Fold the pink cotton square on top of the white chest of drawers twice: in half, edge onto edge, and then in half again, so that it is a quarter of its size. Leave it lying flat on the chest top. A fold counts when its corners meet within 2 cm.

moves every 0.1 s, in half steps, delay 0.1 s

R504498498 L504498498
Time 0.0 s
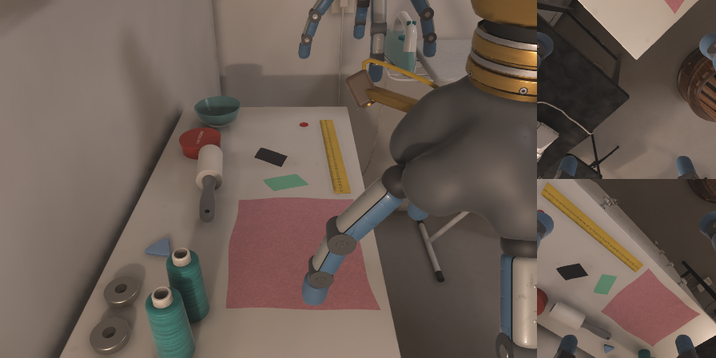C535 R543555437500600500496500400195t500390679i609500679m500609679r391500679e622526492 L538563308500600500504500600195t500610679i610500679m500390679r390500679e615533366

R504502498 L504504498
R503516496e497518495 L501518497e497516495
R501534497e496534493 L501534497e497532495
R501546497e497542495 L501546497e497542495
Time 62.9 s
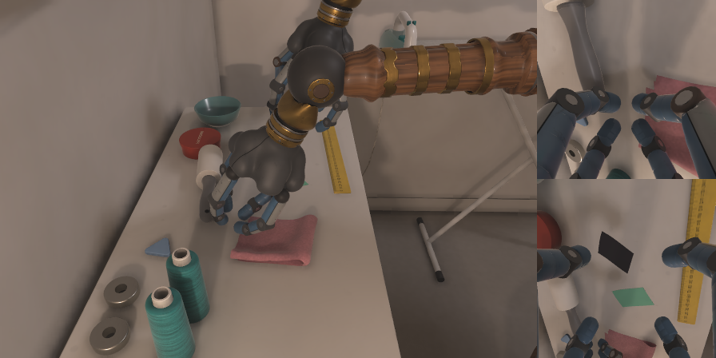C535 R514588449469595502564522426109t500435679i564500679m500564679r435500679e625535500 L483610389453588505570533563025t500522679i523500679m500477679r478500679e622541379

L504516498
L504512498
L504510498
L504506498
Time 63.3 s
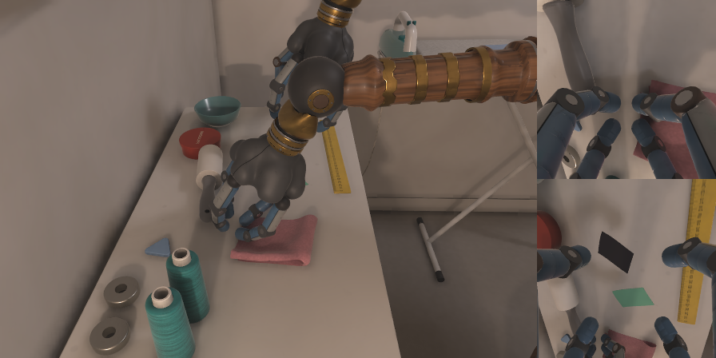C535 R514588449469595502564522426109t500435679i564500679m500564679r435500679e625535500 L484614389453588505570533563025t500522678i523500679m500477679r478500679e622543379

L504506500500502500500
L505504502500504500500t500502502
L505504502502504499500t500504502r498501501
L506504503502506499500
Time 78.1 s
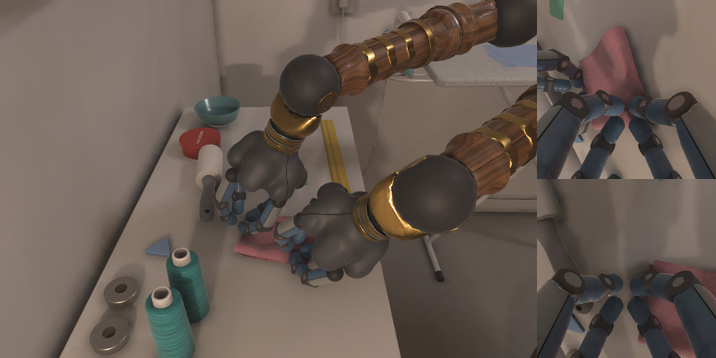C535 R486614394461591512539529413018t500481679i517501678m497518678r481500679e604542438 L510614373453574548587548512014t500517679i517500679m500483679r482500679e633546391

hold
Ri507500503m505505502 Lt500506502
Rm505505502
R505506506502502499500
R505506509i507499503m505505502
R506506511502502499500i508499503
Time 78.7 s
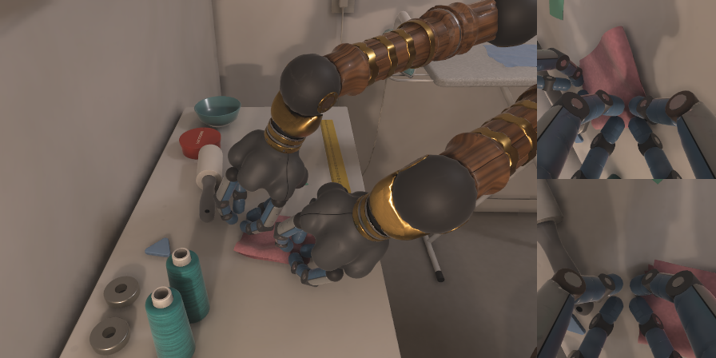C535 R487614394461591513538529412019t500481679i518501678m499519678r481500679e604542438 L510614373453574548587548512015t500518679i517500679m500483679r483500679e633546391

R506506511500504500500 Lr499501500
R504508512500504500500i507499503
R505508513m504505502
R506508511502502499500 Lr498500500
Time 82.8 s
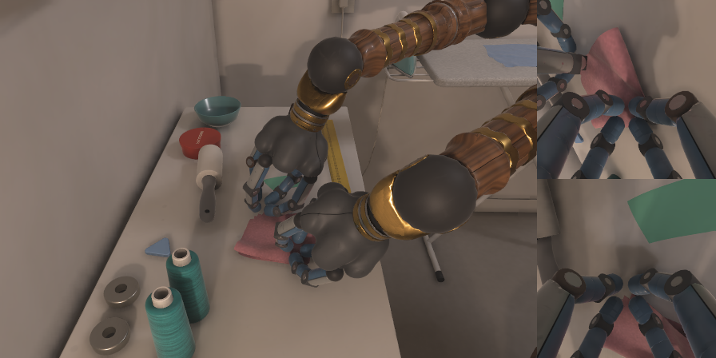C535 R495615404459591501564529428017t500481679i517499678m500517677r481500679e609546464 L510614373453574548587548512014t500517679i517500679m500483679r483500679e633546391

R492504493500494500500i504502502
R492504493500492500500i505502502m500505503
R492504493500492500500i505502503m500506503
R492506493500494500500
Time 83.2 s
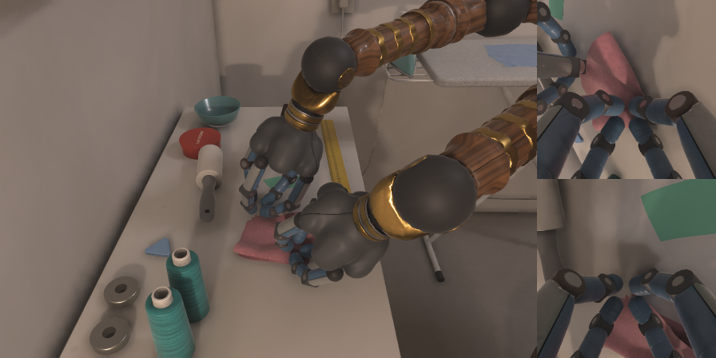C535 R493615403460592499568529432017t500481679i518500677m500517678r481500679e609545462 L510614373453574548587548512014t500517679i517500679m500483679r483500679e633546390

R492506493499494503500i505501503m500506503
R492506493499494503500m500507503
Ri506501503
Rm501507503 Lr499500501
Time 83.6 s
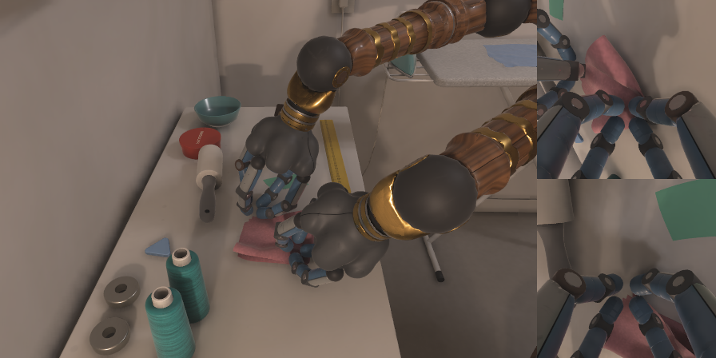C535 R492614402459591497570529435018t500481679i518501678m500518678r481500679e608544461 L510614373453574548587548512014t500517679i517500679m500483679r483500679e633546390

R499508498500500500500m501507504
Ri506500504
R501508497m500507504
R501506497
R501498497i506499503
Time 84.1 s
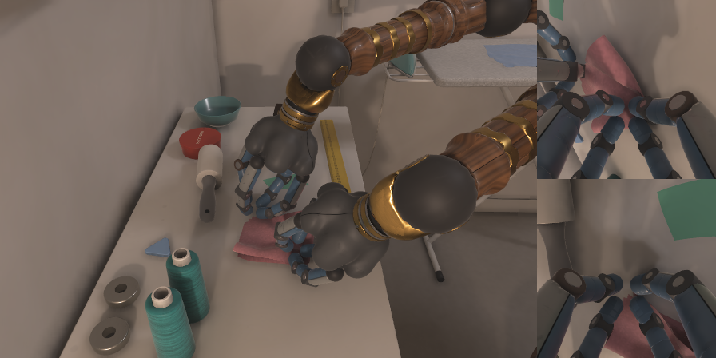C535 R492614402460591497570529435018t500481679i519501679m500518679r481500679e608544460 L510614373453574548587548512014t500517679i517500679m500483679r483500679e633546390

R499488498i507499503m500507503
R495476503
R491466505i500499500m500502500
R488464507i496500498m500496498
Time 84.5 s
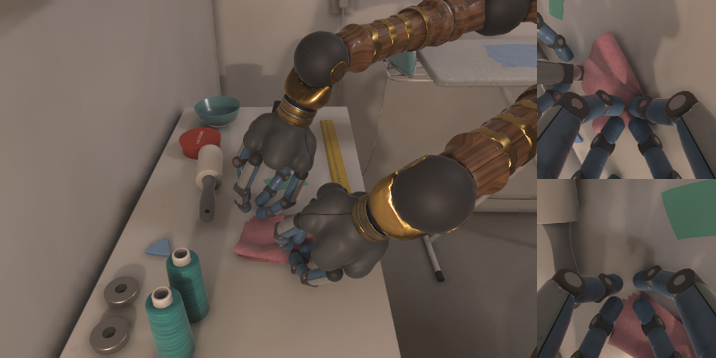C535 R491612402460591497570529435024t500481679i524500681m500525682r481500679e608543460 L510614373453574548587547512014t500517679i517500679m500483679r483500679e633546391

R483470507m500495497
R488482504i496500498
hold
R504498498m500499500
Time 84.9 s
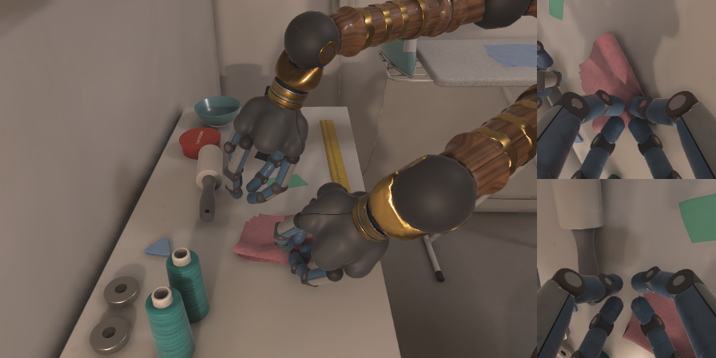C535 R487606404460591497570529435021t500481679i521500680m500521679r481500679e607540459 L510614373453574548587547512014t500517679i517500679m500483679r483500679e633546391

hold
Rt500497500i502500500m500502500r497500500 L502502499t500507502i503500500m500497500r496501500
R506498495496504497500t500492500i508500500m500508500r491500500 L501494497t500514502i508500500m500491500r489501500
R510498493490506494500t500486500i514500500m500513500r486500500 L503484496t500516502i508500500r487501500
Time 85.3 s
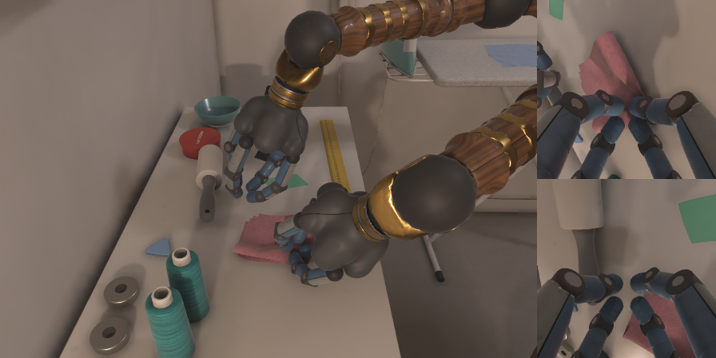C535 R487606404460591497570529435020t500480679i520500679m500520679r480500679e607540459 L510614373453574548587547512015t500517679i518500679m500483679r483500679e633546391

R515496490485510490500t500487500i514500500m500513500r486500500 L504472495t500514501r492500500
R519494488482514487500 L506462495r498499500
R519496485479514486500m500505500 L508458489498502501500t500497499r502499500
R519498488481514485500 L511460483496504502500t500493499
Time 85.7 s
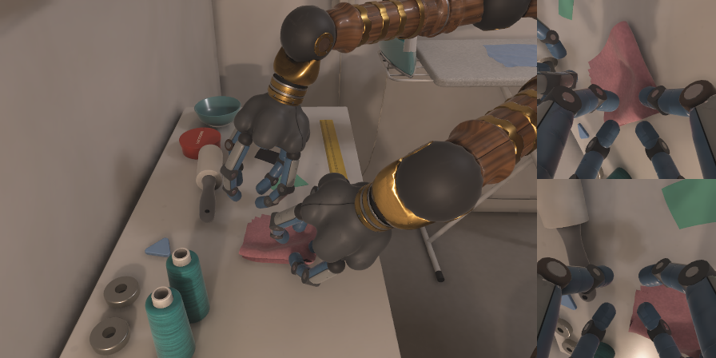C535 R490606402466593490567516427048t500466679i534500679m500533679r466500679e607541459 L511608372453574548587548512039t500534680i525500679m500475679r472501679e633543392

R519498488483514484500 L517464473496508505500t500493499e490490494
R519496485481514485500e496498484 L520466465493514508500e490496494
R520496487483514484500 L524472456489518510500t500498500e489506488
R519496488483512484500 L529478451489520513500
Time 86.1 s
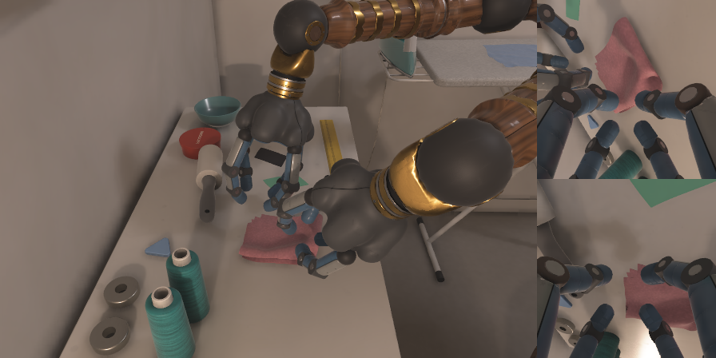C535 R494606399475594479559497419051t500465679i535500679m500535679r465500679e607542458 L514600367453574548586551504033t500527679i526500679m500474679r474500679e633541392

R519498485482512482500 L529484448489522513500
R519496488484514483500 L529490451489522513500
R515496490488512486500 L523496458489518510500
R512498493490508489500 L516498471493512508500
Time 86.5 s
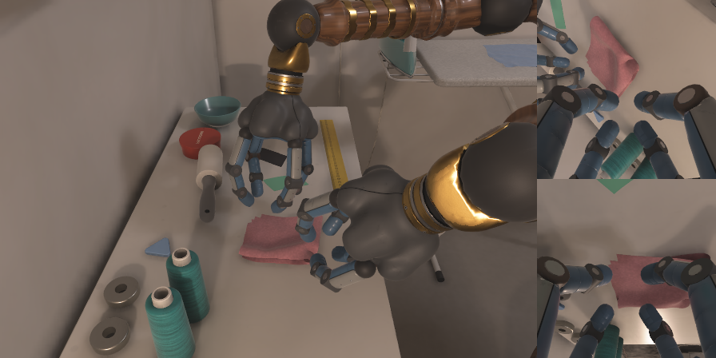C535 R498605396484594469548480415051t500465679i535500679m500535679r465500679e607543457 L520597356453574548579559486032t500526679i526500679m500474679r474500679e632546390

R509498495 L510500484497506504500e490500489
Le492496493
hold
hold
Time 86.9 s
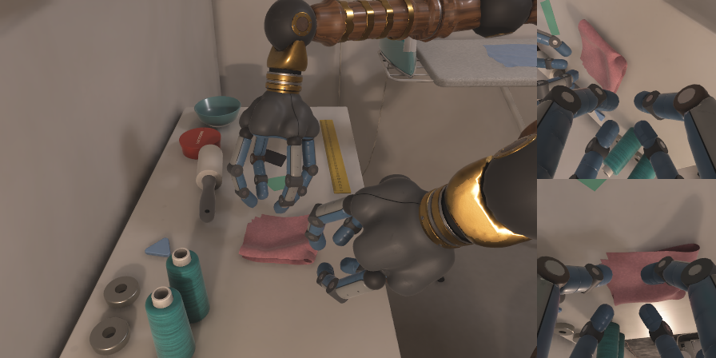C535 R499605395487593465544474414051t500465679i535500679m500535679r465500679e607543456 L522596352453574549576562479032t500526679i526500679m500474679r474500679e632547389

hold
hold
L502498499
hold
L501498497
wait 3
R505500493508498498500
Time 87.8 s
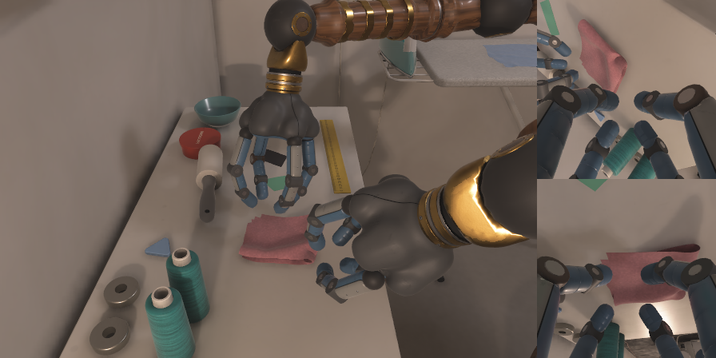C535 R499605395487593465544474414051t500465679i535500679m500535679r465500679e607543456 L522596352454574549576561479032t500526679i526500679m500474679r474500679e631547388

R506502490516494496500
R507508483520492494500
R507514483521492493500
R509522486518494495500
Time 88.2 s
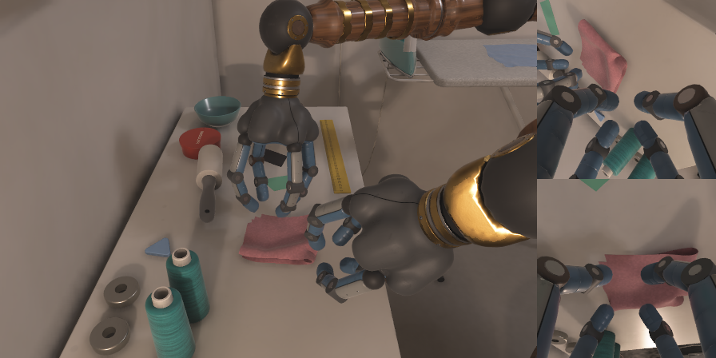C535 R500606394491596473547480414051t500465679i535500679m500535679r464500679e605540449 L522596352454574548576561479032t500526679i526500679m500474679r474500679e631547388

R506524495512496496500
R504526500
R505522497
R506514499501500502500
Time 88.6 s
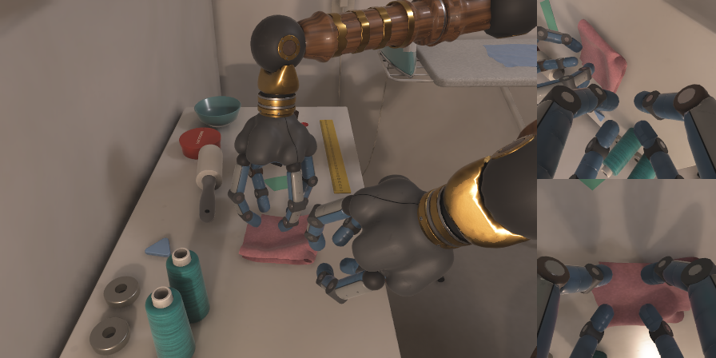C535 R500612392496598482549486414051t500465679i535500679m500535679r464500679e603538438 L522596352454574549576561479032t500526679i526500679m500474679r474500679e632547389

R506506499t500503500i497500500m500497500r502500500
R507506501t500502500i497500499m500497499r503500499 L502500499
R510506502t500505498i491500497m500491497r509500497
R513506502t500509496i486500494m500486494r514500494
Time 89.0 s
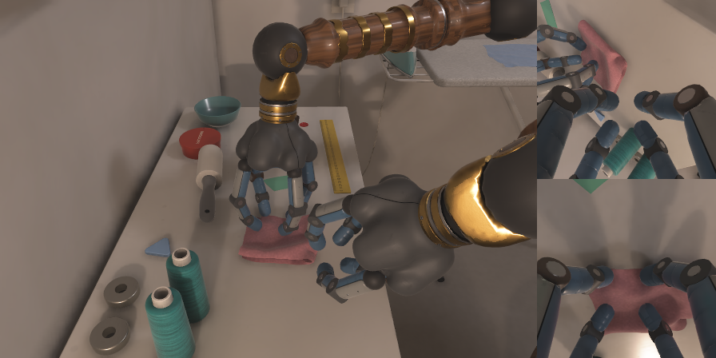C535 R500614393495598482550487414046t500467678i533500678m500534679r466500679e604540439 L522596352454574549576561479032t500526679i526500679m500474679r474500679e632547388

R513504502i487500494m500487494r513500494 L502498499
R513502502t500506498i491500496m500491496r509500496
R511498503i496500499r504500499
R511496503t500502500i498500500m500498500r502500500
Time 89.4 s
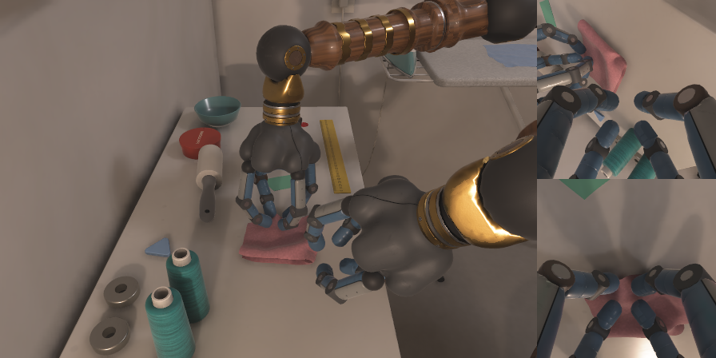C535 R502615393495598482549487414024t500476675i520500673m500520673r479500673e604541442 L521597352454574549576561479032t500526679i526500679m500474679r474500679e632547388

R511498503t500499501i502500502m500502502r499500502
R510498502t500501501i499500501m500499501r501500501
R508498503t500496504i506500506m500507506r493500506
R510498502t500502504i500500505m500501505r499500505
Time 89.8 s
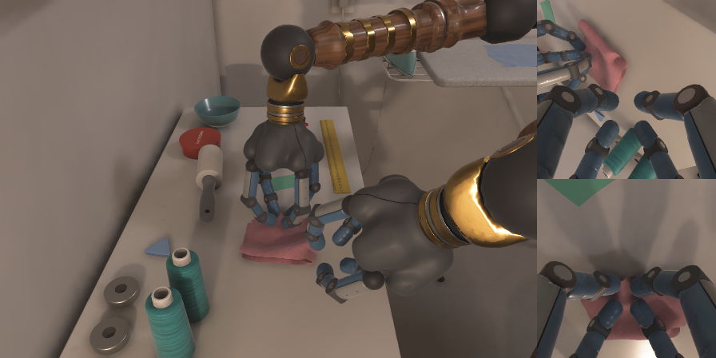C535 R503615394495598482549487414023t500477675i519500674m500520674r480500674e605543446 L522597352454574549576561479032t500526679i526500679m500474679r474500679e632547389

R511498503t500498503i503500504m500503504r497500504
R512502505t500501502i498500501m500498501r503500501
R511504503t500503501i496500501m500496500r505500500
R508502503
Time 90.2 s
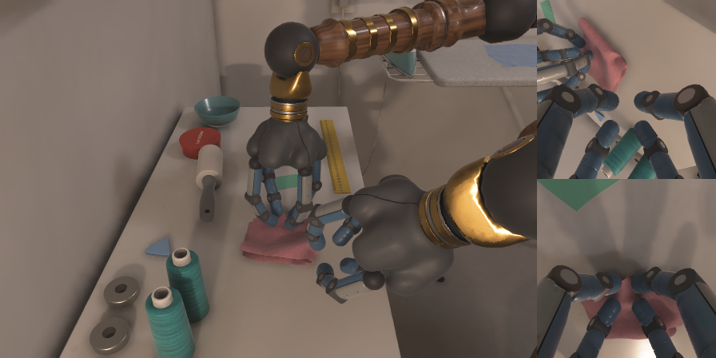C535 R505615395494598482550487414024t500479678i520500678m500523679r477500679e605543449 L522597352454574549576561479032t500526679i526500679m500474679r474500679e632547388

Rt500503501i496499501m500495500r505500500
Rt500504501i495499500m500495500r505500500
Ri495499500m500495500r505500500
R505496497t500504501i495500500m500495500r506500500e496490488
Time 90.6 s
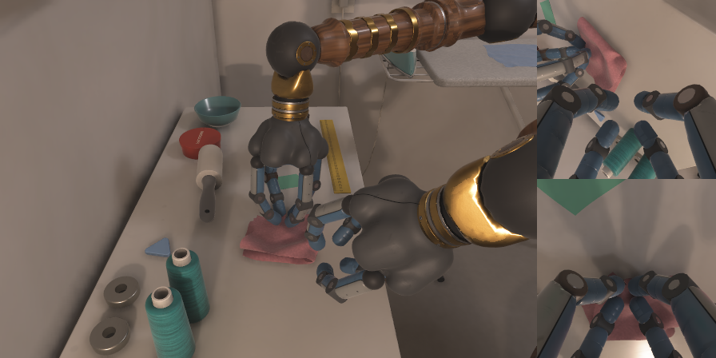C535 R505615396495598482549487414014t500484678i515500679m500518679r483500679e606544449 L522597352454574549576561479032t500526679i526500679m500474679r474500679e632547388

R505490497t500505500i495500500m500495500r506500500
R504482498t500506500i494500500m500495500r506500500
R504480498t500507499i493499500m500494499r506500499
R502486499t500508499i491499500m500493499r508500501
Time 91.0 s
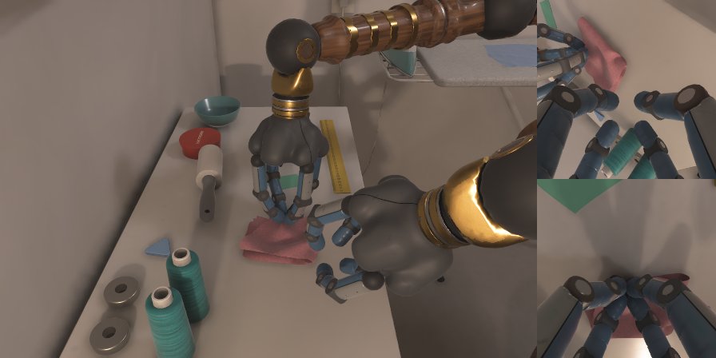C535 R505613395495598482549487414007t500487680i512501681m500514680r488500680e605542450 L521597352454574549576561479032t500526679i526500679m500474679r474500679e632547388

Rt500509499i489499498m500491500r509500500
Rt500509499m500490500r510499498
Ri491500496m500488497
Rt500512494i485499493m500486491r515499493
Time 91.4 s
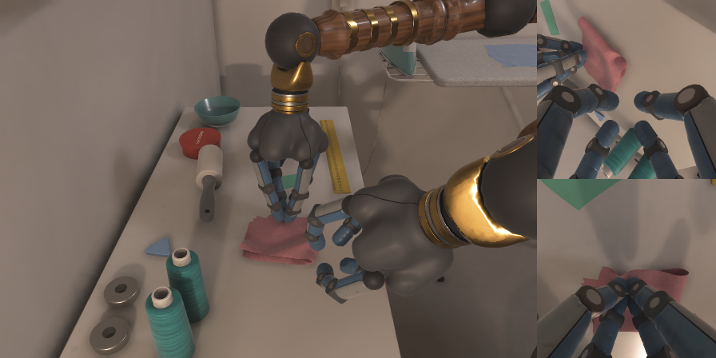C535 R505612395495598482549487414003t500490683i511501684m500513684r489501684e605541450 L522597352454574549576561479032t500526679i526500679m500474679r474500679e632547388

Rt500507496i492499497m500494494r507499497
R504498500t500504495i495499495m500494495r505499495
hold
hold
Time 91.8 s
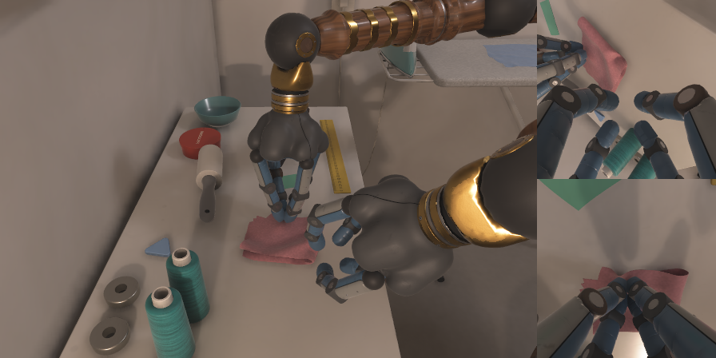C535 R505612395495598482549487414003t500490683i511501684m500513682r489501684e605541450 L522597352454574549576561479032t500526679i526500679m500474679r474500679e632547389

Ri493500496m500493497r506499496
Rt500507497i491500495m500491495r508499495
Rr509499495
Rt500506497r508500496
Rt500505497i493500496m500493496r507500496
hold
Rt500505497i492500496m499492496
Ri491500495m499491495r508500495
Rt500506496
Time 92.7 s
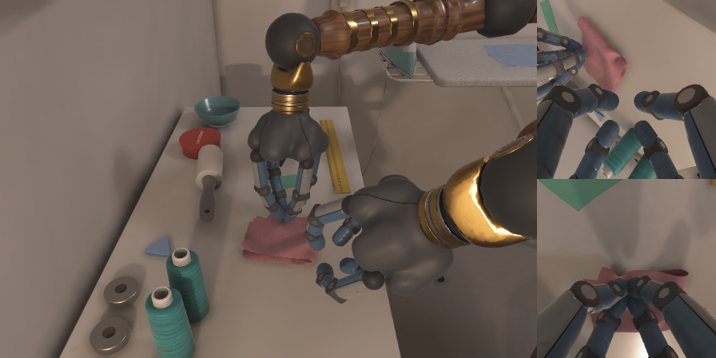C535 R505612396495598482549487414002t500490680i511501681m500511681r489501681e605541450 L522597352454574549576561479032t500526679i526500679m500474679r474500679e632547389

hold
Rm500491495r509500496
Ri491501495
R504492498t500503497i494501496m500494496r506500496
R503486496t500501498i497501497m500496497r503500497
R501480497t500494499i505500498m500504498r495499498
R499476498t500488499i512500499m500511498r488500498
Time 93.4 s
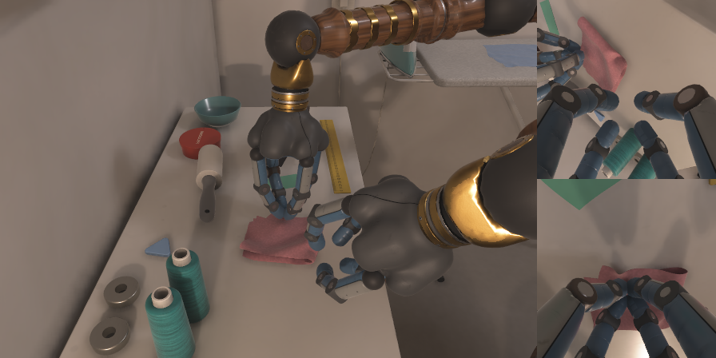C535 R505610395495598482549487414003t500489679i512501681m500512681r489501680e605541450 L522597352454574549576561479032t500526679i526500679m500474679r474500679e632547389

R496474497t500482502i518500500m500516499r483500500
R493476495t500482500i519500500m500519500r481500500
R486486491502500504500t500483500i518500500m500519501r481500501
R481494490505500506500t500489499i513500499m500514500
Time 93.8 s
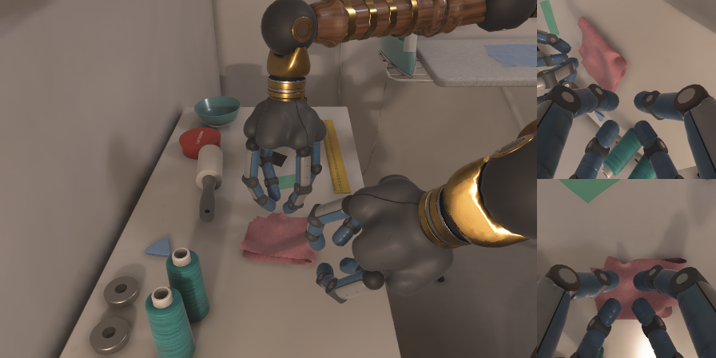C535 R504606395495598482549487414033t500472680i527501680m500525678r474500679e604538448 L522597352454574549576561479032t500526679i526500679m500474679r474500679e632547389

R481500490506498508500i508500500r492500500
R480500488507498510500i503500500
R479498491509498513500m500501500
R478498489510498515500r500499500
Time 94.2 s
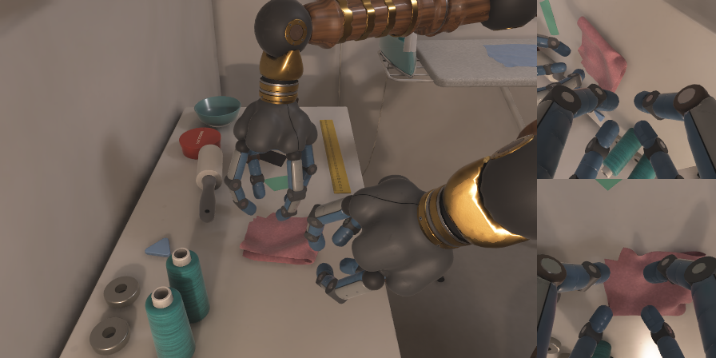C535 R498606393490599486551493414058t500461679i539501679m500539679r462500679e603536441 L522597352454574549576561479032t500526679i526500679m500474679r474500679e632547389

R478500489512498514500
R478502489512496514500r501500500
R477502487513496516500
R478504489514498518500
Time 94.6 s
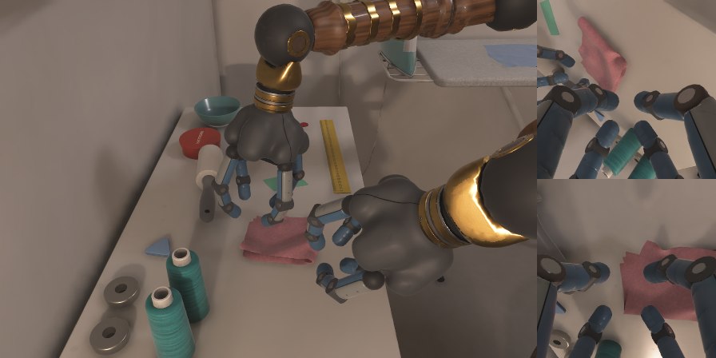C535 R492606391481598494553505415058t500461679i539501679m500539679r461500679e603535437 L522597352454574549576561479032t500526679i526500679m500474679r474500679e632547389

R478504489513498516500
R480504488513498516500
R484502490512498514500
R489502492507498510500
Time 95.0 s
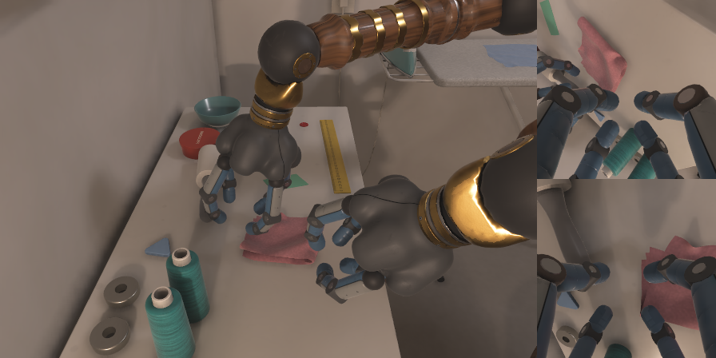C535 R486607389469595503553520418058t500461679i539501679m500539679r462500679e603535431 L522597352454574549576561479032t500526679i526500679m500474679r474500679e632547389

R495500496504498507500
hold
hold
hold
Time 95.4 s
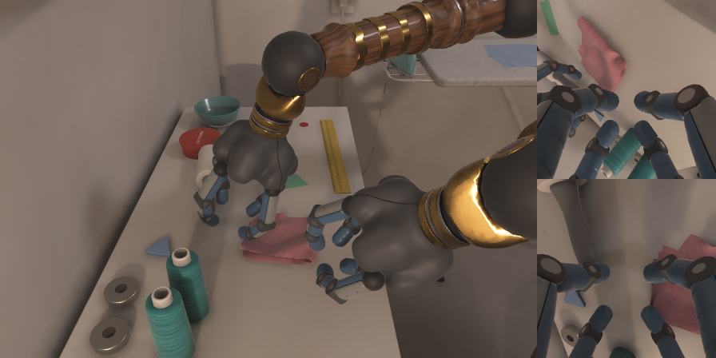C535 R483608388464593506553526419058t500461679i539501679m500539679r462500679e603535430 L522597352454574549576561479032t500526679i526500679m500474679r474500679e632547389

hold
hold
R506498499
hold
hold
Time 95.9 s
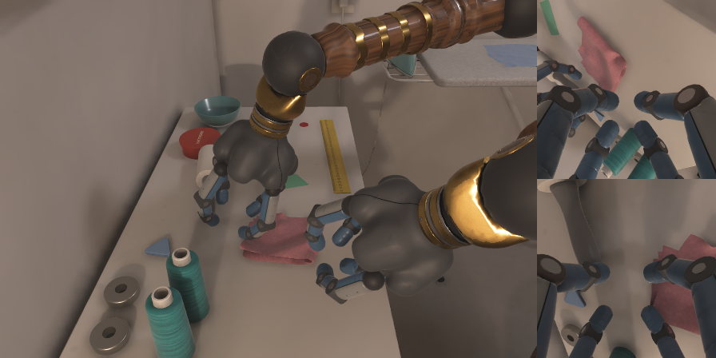C535 R483608388464593506553526419058t500461679i539501679m500539679r462500679e603535430 L522597352454574549576561479032t500526679i526500679m500474679r474500679e632547388

R504506500500498500500
R502514499500496500500
R502518499500496500500
R504516500
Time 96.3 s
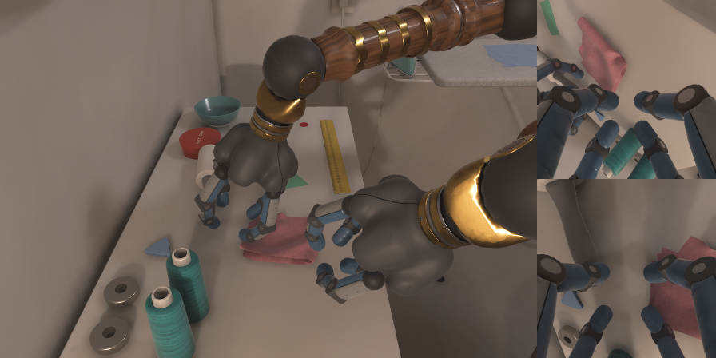C535 R483610388464593505554525420058t500461679i539501679m500539679r462500679e603536430 L522597352454574549576561479032t500526679i526500679m500474679r474500679e632547389

R505512502
R504508500
R504506500
R506506499t500503500i498500500m500498500r503500500
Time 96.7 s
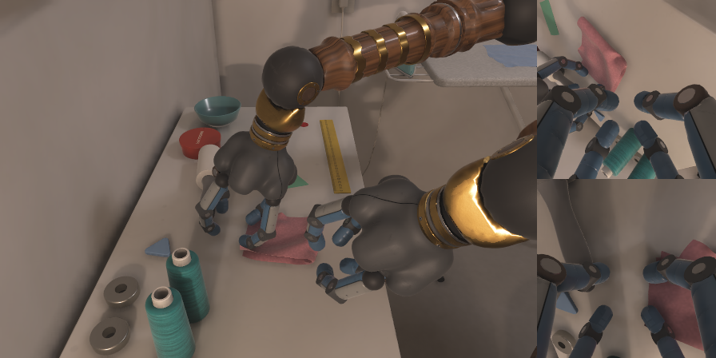C535 R483613388464593505555525420058t500461679i538500679m500538678r462500679e603538429 L522597352454574549576561479032t500526679i526500679m500474679r474500679e632547389

R507506496t500502499i499500500m500499500r502500499
R509506495t500505498i494500498m500495498r507500497
R509506495t500508497i490501497m501491497r511500496
R509504495i492501497
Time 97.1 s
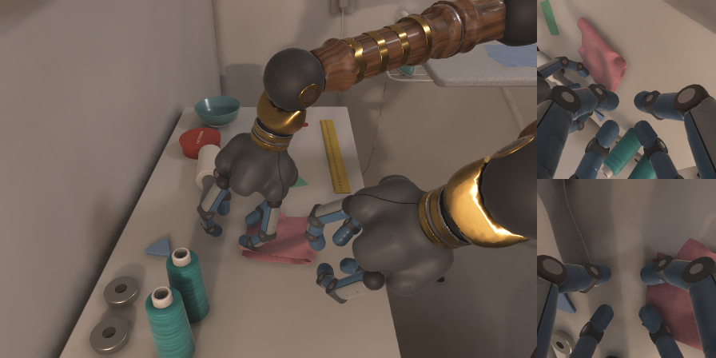C535 R484614388465593505555525421051t500464678i534499678m499535677r465500678e603538429 L522597352454574549576561479032t500526679i526500679m500474679r474500679e632547388

R511502494t500506498i492501497m501492498r509500497
R511500494t500498502i503500503m500504503r497500503e498496488
R511498494t500503503i499500504m500500504r497500504
R509498495t500506503i496500504m500497504r499500504
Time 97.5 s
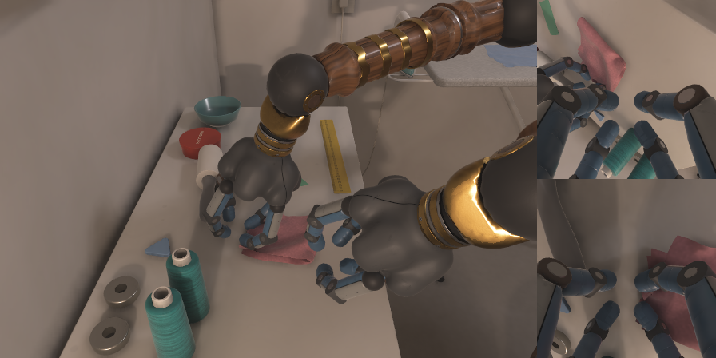C535 R485615387464593505555525421035t500471676i526500675m500526674r475500675e603538430 L522597352454574549576561479032t500526679i526500679m500474679r474500679e632547388

R510502493t500510501i494500502m501494502r508500501
R511504492t500502499i498501500m501499500r505500499
R510504493t500506497i493501497m501493497r512500496
R511504494t500506497i491501496m501492497r511500495
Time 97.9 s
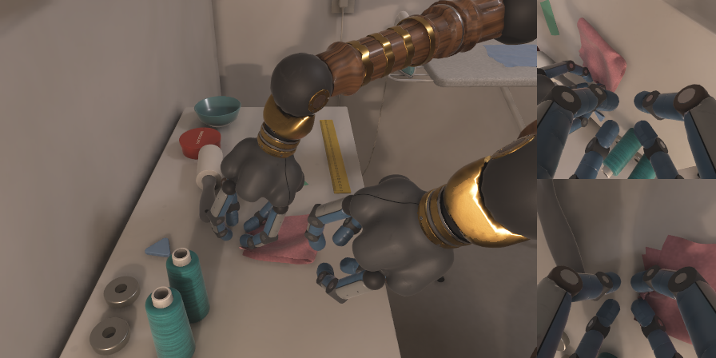C535 R486614385464593505555526420024t500478679i521499678m499522677r476500679e603538431 L522597352454574549576561479032t500526679i526500679m500474679r474500679e632547388

R511502492t500509496i488501495m501489496r513500494
R511500494t500497502i504501503m501505503r496500503
R511498494t500499503i503501504m500503504r496500504
R511498494r496500505
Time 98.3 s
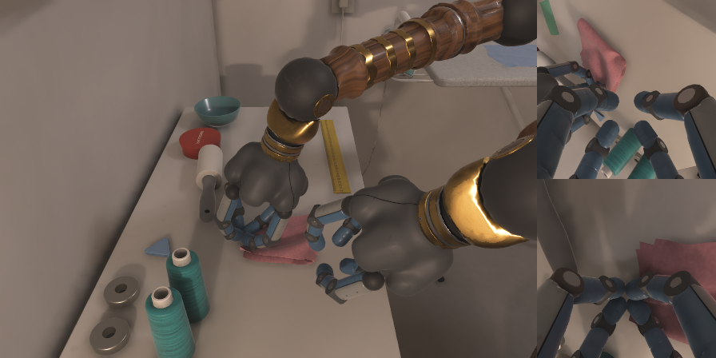C535 R487615384464593505555526420011t500484675i512499674m500514674r487500674e603539432 L522597352454574549576561479032t500526679i526500679m500474679r474500679e632547388

Rt500503501i500500503m500501503r501500502
Rt500505500i499500502m500499502r504500501
Rt500505500i498500502m501499502r505500500
R504500500t500505500i497501501m501498501r506500499
